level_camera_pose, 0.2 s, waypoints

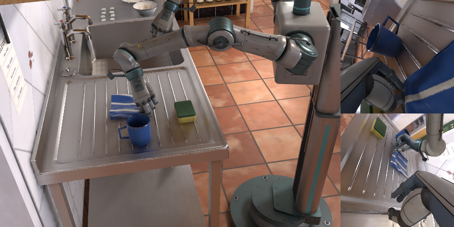R -76 692 1471, -28 94 18, -36 7 -93, 20, tips 15 30 122, 24 65 123, 6 65 123, -9 31 78, -18 32 70. L -129 809 1128, 27 95 15, -21 -9 97, 7, tips 16 -34 122, 23 -53 120, 6 -60 123, -8 -31 78, -18 -32 70. Camera 1720, -3 59 81, 100 5 0
R481673618472594518464507407020t500500500i500500500m500500500r500500500l500500500 L468702532527595515479491597007t500500500i500500500m500500500r500500500l500500500

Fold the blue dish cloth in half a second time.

Rl501500500 L468703532526595518471490595011i500495502l501501500
